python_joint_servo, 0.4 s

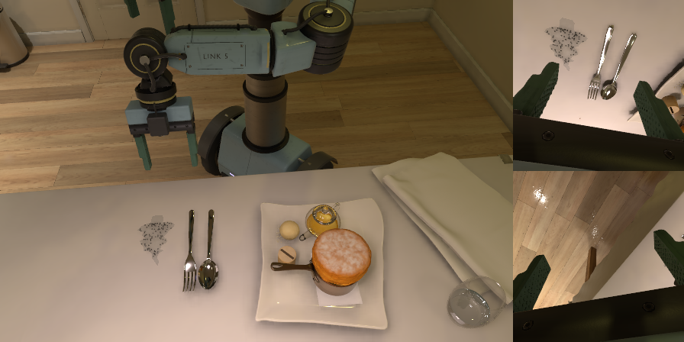R joints 97 4 -74 82 -85 107 -100, 420 40 310, 0 0 -100, 0 100 0, 110. L joints 81 32 -79 76 64 -94 87, 586 247 158, 20 21 -96, -71 71 0, 80. Torso joints 229. Camera 825 687 684, -47 -43 -77, -65 76 -2
right.servo_j([1.699, 0.070, -1.289, 1.428, -1.481, 1.875, -1.751])
right.gripper.move(0.110)
left.servo_j([1.417, 0.558, -1.378, 1.327, 1.118, -1.637, 1.516])
left.gripper.move(0.080)
torso.move(0.229)

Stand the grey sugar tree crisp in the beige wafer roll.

right.servo_j([1.699, 0.070, -1.289, 1.429, -1.481, 1.875, -1.750])
left.servo_j([1.384, 0.347, -1.424, 0.899, 0.967, -1.432, 1.371])
left.gripper.move(0.065)
